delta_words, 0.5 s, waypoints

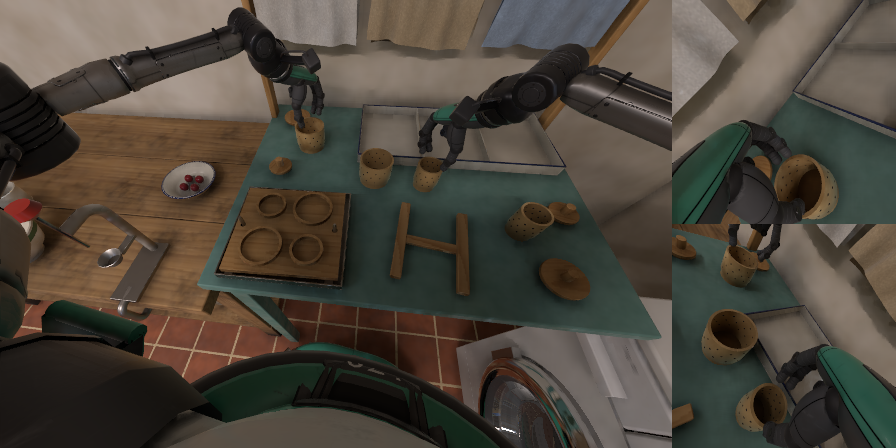R 204 347 402, 0 100 0, -40 0 92, 46, tips 15 17 125, 24 78 126, 6 78 126, -10 40 66, -21 40 59. L -75 346 556, 0 100 0, -49 0 -87, 49, tips 15 -15 124, 24 -79 125, 7 -79 125, -10 -40 66, -21 -39 60. Base. Head 14 52. Camera 434, -2 83 55, 100 2 0

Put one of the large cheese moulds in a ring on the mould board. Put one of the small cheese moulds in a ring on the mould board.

R up 1 ccw 1 open 32t500484500i500515500m500515499r500500500l500500500 L right 0 open 47t500525500i500477500m499476500r500500500l500500500 B500500500 E500500
